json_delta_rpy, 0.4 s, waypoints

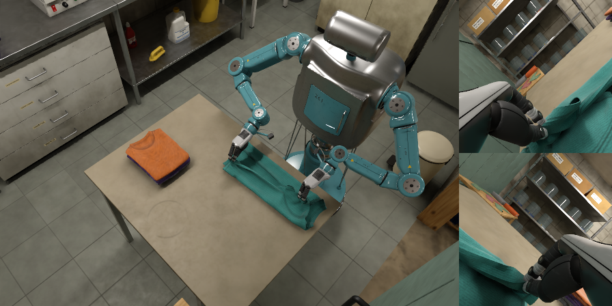R 521 -178 52, 50 0 -87, 87 0 50, 0, tips 15 37 125, 21 46 124, 8 49 125. L 464 157 69, 40 0 -92, -92 0 -40, 0, tips 15 -39 125, 22 -52 126, 2 -49 125. Base. Camera 1204 417 1381, -43 -39 -82, -70 72 2

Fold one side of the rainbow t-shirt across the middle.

{"right": {"position": {"x": -4.5, "y": -0.2, "z": -14.0}, "rotation": {"roll": 0.0, "pitch": -6.1, "yaw": -0.2}, "thumb": {"thumb_x": 4.0, "thumb_y": 32.3, "thumb_z": -15.4}, "index": {"index_x": -3.1, "index_y": -19.0, "index_z": -10.3}, "middle": {"middle_x": -2.9, "middle_y": -10.2, "middle_z": -5.7}}, "left": {"position": {"x": -10.7, "y": -0.3, "z": -28.0}, "rotation": {"roll": 0.0, "pitch": -4.8, "yaw": 0.0}, "thumb": {"thumb_x": 4.2, "thumb_y": -34.3, "thumb_z": -16.7}, "index": {"index_x": -3.3, "index_y": 21.8, "index_z": -11.1}, "middle": {"middle_x": 2.8, "middle_y": 10.1, "middle_z": -5.9}}, "base": {"forward": 0.0, "left": -0.3, "turn_left": 0.0}}
